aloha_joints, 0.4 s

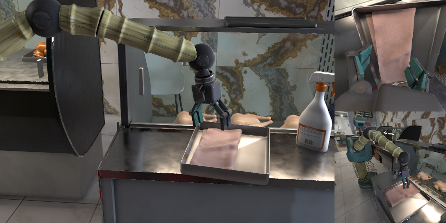R joints 127 30 -22 51 0 -60 -49, 844 -802 969, 13 -13 -98, 21 -96 16, 97. Torso joints 532. Camera -3 -1589 1493, 59 71 -39, 77 -64 0
[2.224, 0.526, -0.386, 0.898, -0.009, -1.040, -0.860, 0.87, 0.532]

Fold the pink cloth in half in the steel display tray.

[2.007, 0.551, -0.221, 0.583, -0.045, -1.265, -1.208, 0.98, 0.532]
